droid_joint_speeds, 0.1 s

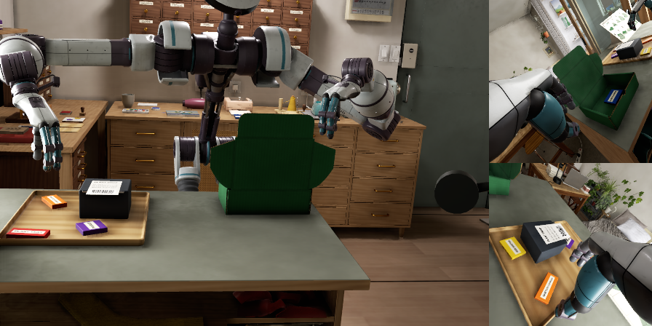R joints 97 87 -71 93 101 -53 -20, 675 -608 991, 0 0 -100, 92 38 0, 96, tips 21 -1 153, 30 116 155, 6 116 155. L joints 63 54 -23 125 68 -64 7, 674 186 1065, 26 -23 -94, -70 62 -34, 30, tips 21 -33 153, 30 -83 155, 6 -84 154. Torso joints 435. Base. Camera 2173 -510 1361, -93 27 -24, 27 96 6

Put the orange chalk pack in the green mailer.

[-0.12, -0.03, -0.05, 0.04, -0.06, 0.18, 0.05, 0.19, 0.000, 0.000, 0.000, 0.000, 0.000, 0.000, 0.000, 0.000, 0.000, 0.00, 0.00, 0.00, -0.01, 0.00, 0.00, 0.00, 0.75, 0.000, 0.000, 0.000, 0.000, 0.000, 0.000, 0.000, 0.000, 0.000, 0.000, 0.000, 0.000, 0.00]
